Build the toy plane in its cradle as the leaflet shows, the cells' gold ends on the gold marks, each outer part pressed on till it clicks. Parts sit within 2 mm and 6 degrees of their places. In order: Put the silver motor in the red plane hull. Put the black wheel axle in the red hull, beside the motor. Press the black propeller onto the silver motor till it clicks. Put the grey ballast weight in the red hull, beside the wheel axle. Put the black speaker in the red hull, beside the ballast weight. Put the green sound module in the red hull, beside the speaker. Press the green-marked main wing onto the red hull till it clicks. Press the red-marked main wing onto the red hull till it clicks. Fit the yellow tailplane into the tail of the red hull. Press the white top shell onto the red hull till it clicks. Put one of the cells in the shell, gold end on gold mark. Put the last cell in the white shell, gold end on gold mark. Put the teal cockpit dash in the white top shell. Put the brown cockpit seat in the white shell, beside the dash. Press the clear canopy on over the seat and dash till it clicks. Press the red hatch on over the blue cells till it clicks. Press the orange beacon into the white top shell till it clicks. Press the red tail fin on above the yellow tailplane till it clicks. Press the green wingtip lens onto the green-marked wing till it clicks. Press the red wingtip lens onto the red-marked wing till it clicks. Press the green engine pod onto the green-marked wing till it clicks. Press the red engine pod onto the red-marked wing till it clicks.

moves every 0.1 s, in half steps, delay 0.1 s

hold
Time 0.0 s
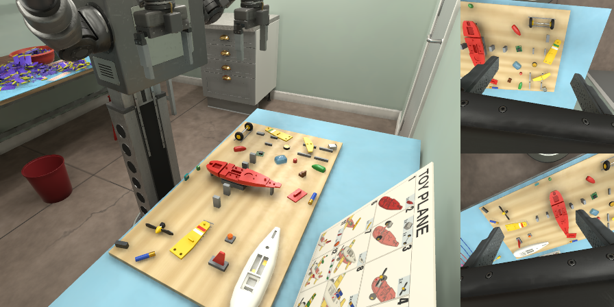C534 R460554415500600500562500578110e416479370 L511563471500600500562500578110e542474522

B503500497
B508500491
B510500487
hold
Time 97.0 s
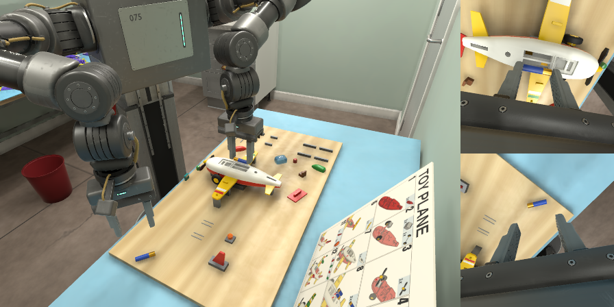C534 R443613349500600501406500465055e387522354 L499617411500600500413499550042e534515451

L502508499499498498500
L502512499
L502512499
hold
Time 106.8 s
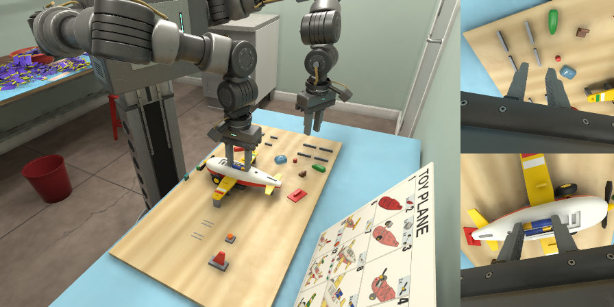C534 R498621407499600501413498548042e449526382 L554614439500600500414500448027e569516491

R500504500
R500504500
R500504500
R500504500
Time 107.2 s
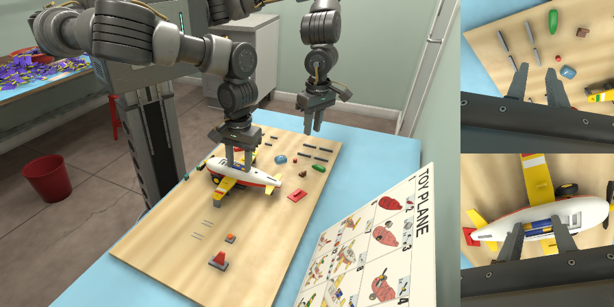C534 R498622408499600501412498548042e449526382 L554614439500600500414500448027e569516491

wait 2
R498502501500500500515
R498502501500500500507
hold
R496502502500498500500
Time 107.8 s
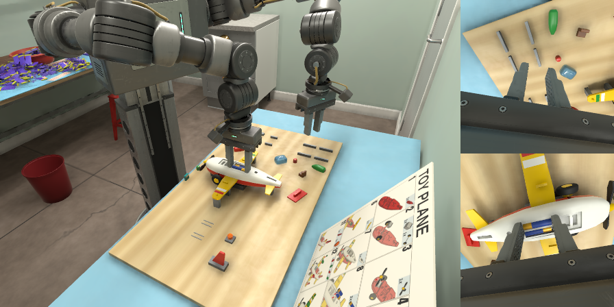C534 R498622407499600501413499549048e449526382 L554614439500600500414500448027e569516491

R495496503
R495486503
R488482504500494500500
R481486503500482500500
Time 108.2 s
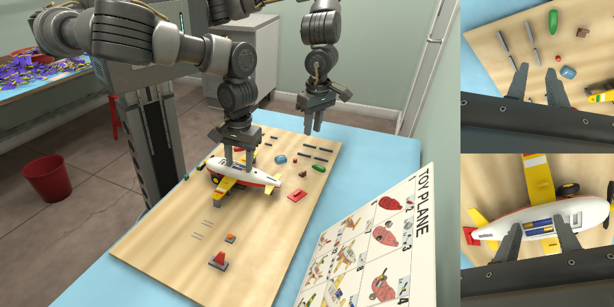C534 R498620408499600501412499548049e448525382 L554614439500600500414500448027e569516491

R467494506500462500478
R449498511500442500500
R436498516500428500500
R430498517500422500500
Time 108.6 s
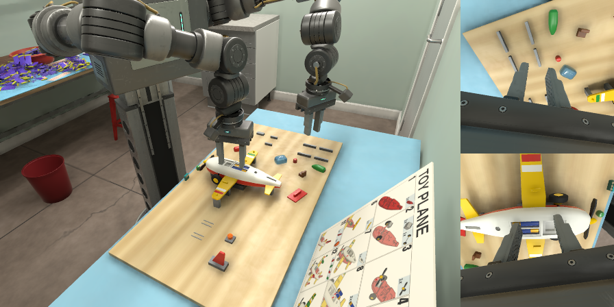C534 R489619409499600500402499518035e444522378 L554614439500600500414500449027e569516491

R430500517500422500500e472476481
R429500515500422500500
R431500514500422500500
R432500516500420500500
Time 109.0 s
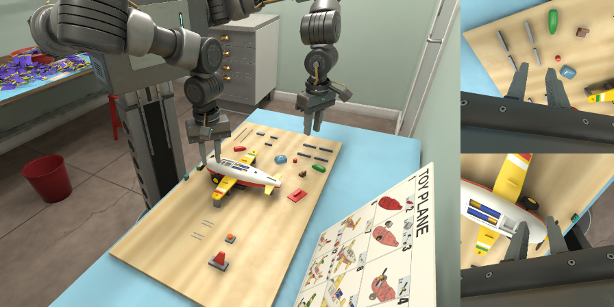C534 R475619413500600500407500462027e438518374 L554614439500600500414500448027e569516491

R433514515500422500500
R438540515501428502500
R450554513503442501500e496540488
R468548508503462501500e502536495
